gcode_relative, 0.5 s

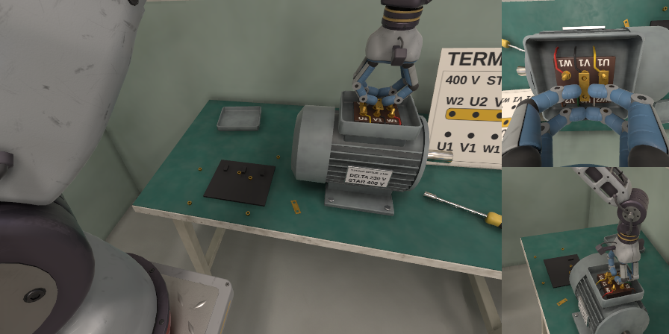R 789 -327 232, 0 0 -100, 0 100 0, 8, tips 18 -13 131, 18 11 131, -18 7 130, -18 -6 130. Base. Camera 225 -214 535, 70 23 -68, 25 -96 -7

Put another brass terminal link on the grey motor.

G91 G1 X0.1 Y0.0 Z-2.2 A0.0 B0.0 C0.0 S0.0
